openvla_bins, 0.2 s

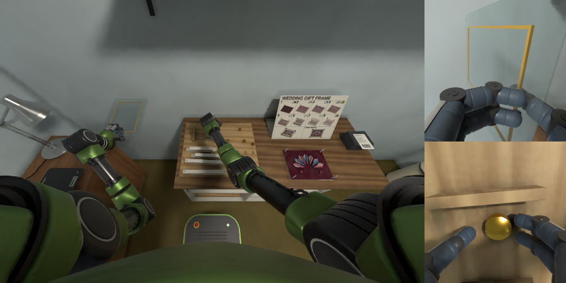R -22 -52 999, 1 53 85, 0 85 -53, 45, tips 0 -32 145, 12 31 146, -12 31 146. L -485 -74 745, -1 -59 81, 0 81 59, 0, tips 0 24 145, 12 19 116, -12 19 116. Base. Head 0 57. Camera 1654, 0 -53 -85

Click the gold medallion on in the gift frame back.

128 130 130 128 128 128 91 128 128 128 128 128 128 128 128 128 128 128 128 128 128 128 1 128 128 128 128 128 128 128 128 128 128 128 128 128 128
